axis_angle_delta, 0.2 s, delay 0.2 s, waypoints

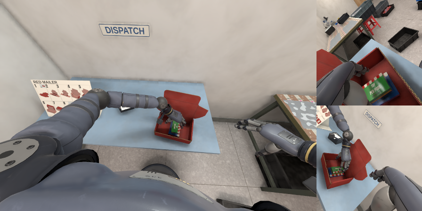R 334 -297 1150, 17 12 -98, 77 61 21, 96, tips 15 -12 123, 21 106 124, 4 107 125, -12 107 122, -28 104 102. L 449 -16 894, 0 1 -100, 2 100 1, 96, tips 15 13 123, 21 -104 125, 4 -106 126, -13 -107 121, -28 -104 102. Base. Camera 120 17 1569, 56 14 -82, 24 -97 0

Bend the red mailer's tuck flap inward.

right position: 0.0 0.0 0.0; rotation: -1.00 0.08 0.03 0.1; thumb: 0.0 0.0 0.0; index: 0.0 0.0 0.0; middle: 0.1 0.0 0.0; ring: 0.0 0.0 0.0; little: 0.1 -0.1 0.1
left position: 0.1 5.1 1.9; rotation: -0.53 0.84 -0.11 0.3; gripper: 9.6; thumb: 0.0 0.0 0.0; index: 0.0 -0.2 0.0; middle: 0.0 0.0 0.0; ring: 0.0 0.0 0.0; little: 0.0 0.0 0.0
base: 0.0 0.0 0.1
